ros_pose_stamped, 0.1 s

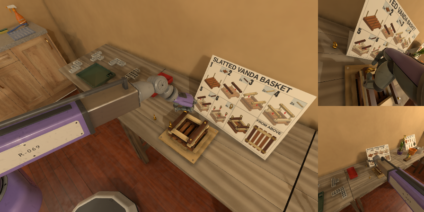R 718 -285 886, 0 0 -100, 65 -76 0, 11, tips 17 26 104, 18 69 105, 6 36 87, -9 31 78, -18 32 70. Base. Camera 262 -527 1485, 51 45 -73, 54 -83 -14
pose: {position: {x: 0.7184, y: -0.2850, z: 0.8863}, orientation: {x: -0.937, y: -0.349, z: 0.000, w: 0.002}}
gripper: {position: 0.0114}
thumb: {thumb_x: 0.0175, thumb_y: 0.0264, thumb_z: 0.1042}
index: {index_x: 0.0176, index_y: 0.0693, index_z: 0.1053}
middle: {middle_x: 0.0063, middle_y: 0.0363, middle_z: 0.0872}
ring: {ring_x: -0.0088, ring_y: 0.0313, ring_z: 0.0784}
little: {little_x: -0.0184, little_y: 0.0324, little_z: 0.0704}
base: {forward: 0.0000, left: 0.0000, turn_left: 0.000}

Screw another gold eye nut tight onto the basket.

pose: {position: {x: 0.7350, y: -0.2570, z: 0.8898}, orientation: {x: -0.936, y: -0.352, z: 0.001, w: 0.001}}
gripper: {position: 0.0117}
thumb: {thumb_x: 0.0180, thumb_y: 0.0260, thumb_z: 0.1036}
index: {index_x: 0.0176, index_y: 0.0683, index_z: 0.1053}
middle: {middle_x: 0.0063, middle_y: 0.0358, middle_z: 0.0871}
ring: {ring_x: -0.0086, ring_y: 0.0308, ring_z: 0.0774}
little: {little_x: -0.0179, little_y: 0.0326, little_z: 0.0700}
